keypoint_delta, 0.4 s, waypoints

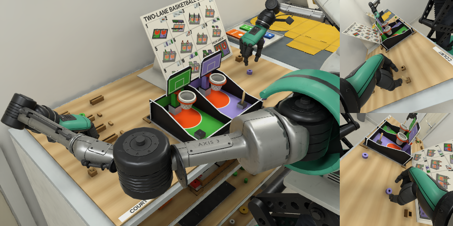R 331 636 1149, 4 100 -6, -83 0 -56, 25, tips 15 19 125, 15 75 126, 6 43 74, -10 40 66, -21 39 59. L -222 607 605, 10 99 0, -70 7 -72, 13, tips 15 -27 124, 15 -67 125, 6 -43 74, -10 -40 66, -21 -39 59. Base. Camera 707, 0 62 78, 100 0 0

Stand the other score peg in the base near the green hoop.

R500500500496500497504500502t500500500i500500500m500500500r500500499l500500500 L499527499506499502499500496t500499500i500500500m500500500r500500499l500500499 B500500500
